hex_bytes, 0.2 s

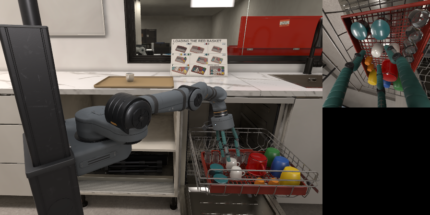R 332 529 808, 22 93 -29, -52 36 77, 69. Base. Camera 958, 0 33 94, 100 0 0

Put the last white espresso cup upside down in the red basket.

8DE89C5A87FE7EC7C876C800800800
